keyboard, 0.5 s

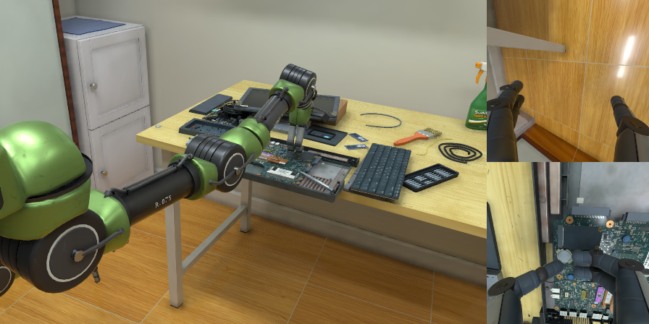R 173 537 1171, 3 100 7, -33 7 -94, 11, tips 0 -15 130, 12 14 130, -12 14 130. L -404 956 1175, 22 88 42, -41 48 -78, 126, tips 0 75 145, 12 -74 147, -12 -74 147. Camera 1314, 1 45 89, 100 -3 0

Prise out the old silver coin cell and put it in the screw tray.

R> f1
